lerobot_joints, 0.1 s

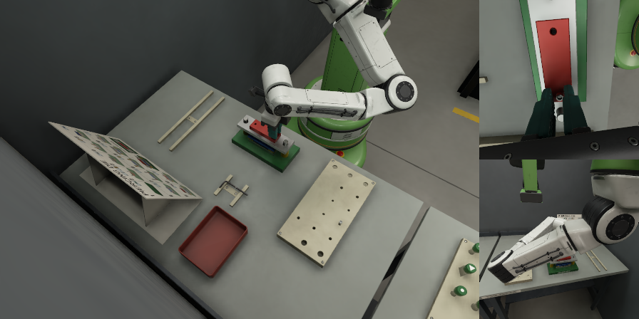R joints -83 56 100 131 -58 -105 -143, 602 40 123, 0 0 -100, -99 -11 0, 16. Torso joints 531. Base. Camera 1148 389 993, -39 -37 -85, -61 79 -6
{"j1.pos": -82.5, "j2.pos": 56.3, "j3.pos": 99.5, "j4.pos": 130.8, "j5.pos": -58.3, "j6.pos": -105.2, "j7.pos": -143.0, "grip.pos": 17, "t1.pos": 531.2, "forward.pos": 0.0, "left.pos": 0.0, "turn_left.pos": 0.0}

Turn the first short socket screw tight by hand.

{"j1.pos": -82.3, "j2.pos": 57.4, "j3.pos": 100.0, "j4.pos": 130.7, "j5.pos": -58.8, "j6.pos": -104.2, "j7.pos": -146.9, "grip.pos": 1, "t1.pos": 531.4, "forward.pos": -0.1, "left.pos": -0.1, "turn_left.pos": 0.0}
